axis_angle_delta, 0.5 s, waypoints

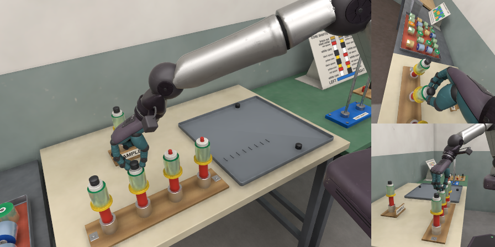R 234 643 191, 1 -5 -100, 26 96 -4, 21, tips 15 28 124, 24 63 125, 6 63 125, -10 43 56, -22 42 51. Base. Camera -308 597 628, 83 -14 -53, -21 -97 -7

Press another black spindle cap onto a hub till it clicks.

position: 1.6 -7.0 4.4; rotation: 0.09 -0.08 0.99 4.1; gripper: 3.0; thumb: 0.0 -0.3 0.0; index: 0.0 0.6 0.0; middle: 0.0 0.6 0.0; ring: 0.0 -0.2 0.7; little: 0.0 -0.2 0.8
